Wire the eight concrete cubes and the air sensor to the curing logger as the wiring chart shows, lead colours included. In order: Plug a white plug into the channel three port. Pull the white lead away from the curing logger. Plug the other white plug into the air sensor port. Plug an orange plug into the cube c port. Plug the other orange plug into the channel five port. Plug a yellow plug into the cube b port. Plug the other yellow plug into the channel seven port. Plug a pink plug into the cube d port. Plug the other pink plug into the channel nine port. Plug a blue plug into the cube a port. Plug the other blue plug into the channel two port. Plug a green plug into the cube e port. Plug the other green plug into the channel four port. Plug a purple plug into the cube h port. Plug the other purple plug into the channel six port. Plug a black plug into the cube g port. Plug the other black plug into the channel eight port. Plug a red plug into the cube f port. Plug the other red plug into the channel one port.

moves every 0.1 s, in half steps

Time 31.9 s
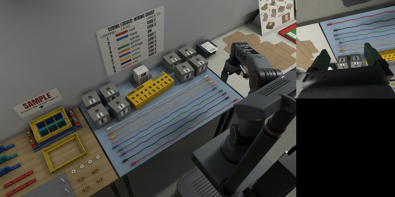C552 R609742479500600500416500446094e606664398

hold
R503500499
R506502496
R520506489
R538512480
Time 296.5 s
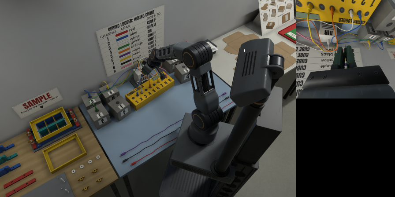C552 R488755505457587526449501414010e546660434

R512596492
R511594496
R510586498
R508576497
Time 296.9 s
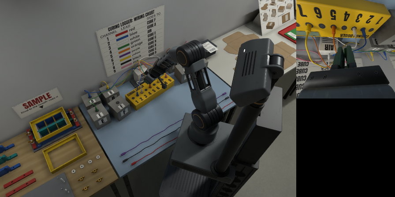C552 R490774504458587526448501414010e541665443

R503562499
R498550499
R498536499
R500524500
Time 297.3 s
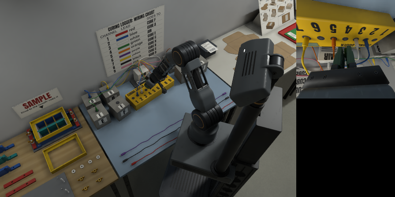C552 R490784504458587526449501414010e537671449

R500512500
hold
hold
R500500500
hold
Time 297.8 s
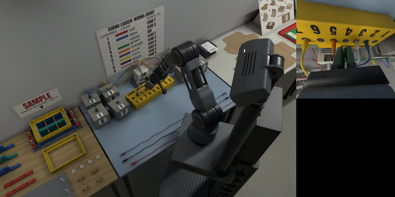C552 R490785504458587526449501414010e537671450

hold
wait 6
R500502500
R500506500
R499510497
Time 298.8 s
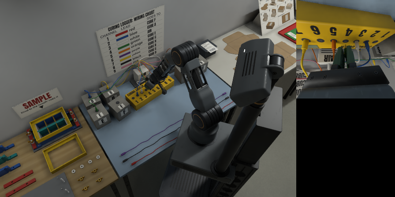C552 R490785504458587526449501414010e536672451

R499512497501500498500
R500512500
R500512500
R500510500
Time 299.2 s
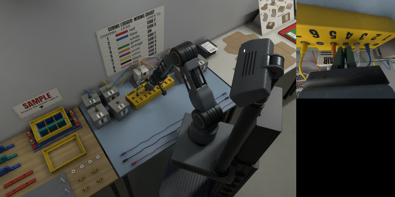C552 R490788504458587527449501414010e535673452

R500510500
R500510500
hold
hold
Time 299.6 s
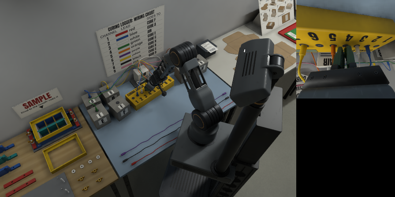C552 R490789503458587527449501414010e535674452

R500504500
hold
hold
hold
R500504500
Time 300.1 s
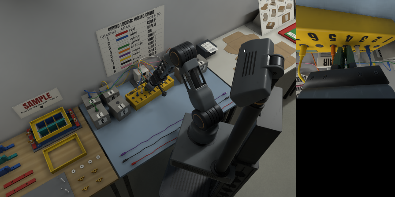C552 R490790503458587527449501414010e535674453

hold
R501508498
R501510498
R501514498
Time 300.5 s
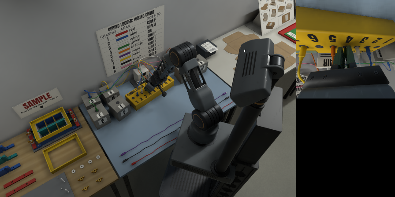C552 R490790503458587527449502414010e534675453

R503516499
R501518498
R501520498
R501516498
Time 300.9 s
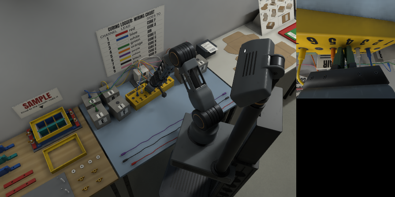C552 R490792503457586527449501414010e534676454

hold
R501516498
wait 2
R501512498
R501508498
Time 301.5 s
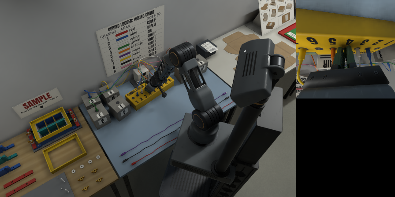C552 R490792503457586527449501414010e534676454

R501504498
R501502498
R501500498
R501498498
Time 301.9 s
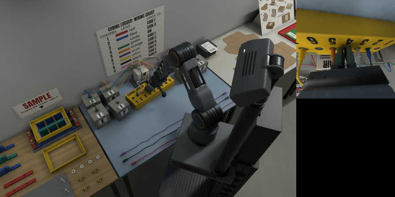C552 R490792503458587527448501414010e534675453

hold
R502496501
hold
hold
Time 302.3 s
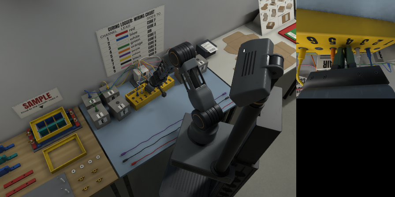C552 R490792503458587526449501414010e534675453

R500498500
R500500500502500501515
R500500500502500501508
hold
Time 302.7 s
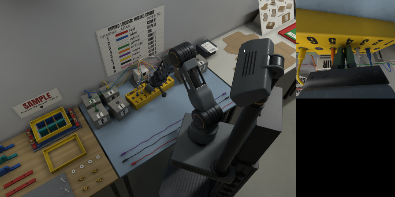C552 R490792503458587527449502414010e534675454

hold
hold
hold
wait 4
R503498499
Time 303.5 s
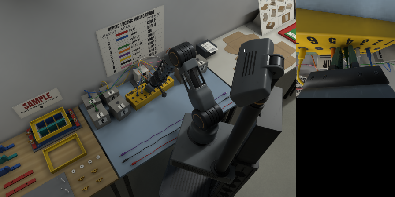C552 R490792503458587527449502414018e534675453

R503494499
R505488498
R509480495
R517468488
